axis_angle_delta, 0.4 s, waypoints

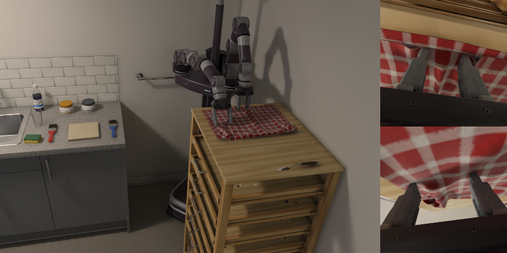R 524 378 398, 47 47 -75, -71 71 0, 73. L 290 385 395, 13 12 -98, -71 70 -1, 45. Camera 1979 1026 1334, -74 -43 -52, -53 85 5

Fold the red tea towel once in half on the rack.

right position: 0.4 -0.4 -0.1; rotation: 0.47 -0.22 -0.86 0.4; gripper: 8.5
left position: 0.0 0.0 0.0; rotation: 0.50 0.82 0.27 0.5; gripper: 4.5
